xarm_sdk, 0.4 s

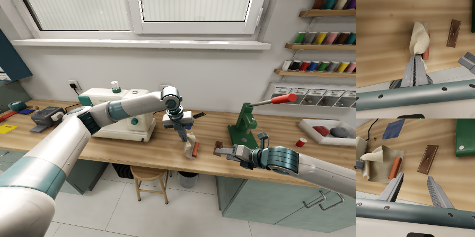R 551 -172 68, 56 45 -70, 1 -84 -54, 64. L 588 27 115, 13 -23 -97, 1 -97 23, 2. Base. Camera 141 8 588, 79 9 -61, 11 -99 0
right.set_servo_cartesian([550.6, -172.4, 67.5, -142.6, -28.2, -19.4])
right.set_gripper_position(426)
left.set_servo_cartesian([587.6, 26.6, 115.1, 166.5, -6.9, 2.1])
left.set_gripper_position(13)
base.move(0.0, 0.0, 0.0)

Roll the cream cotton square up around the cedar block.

right.set_servo_cartesian([550.6, -171.6, 67.5, -142.7, -28.4, -19.4])
left.set_servo_cartesian([583.0, 89.3, 65.9, 159.4, -11.4, 4.7])
left.set_gripper_position(0)
base.move(0.0, -0.1, 0.0)
